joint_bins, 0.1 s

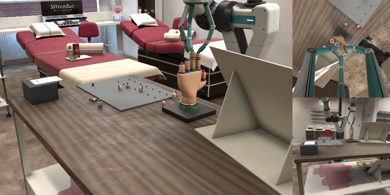R joints 145 18 -117 101 -46 77 66, 416 40 1094, 2 -2 -100, -100 0 -2, 33, tips 0 -23 199, 20 12 199, -20 12 200. Torso joints 280. Base. Camera 1196 757 1285, -59 -74 -33, -78 63 -2

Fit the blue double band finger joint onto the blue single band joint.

129 130 129 124 130 133 126 49 128 128 128 128 128 128 128 128 128 128 128 128 128
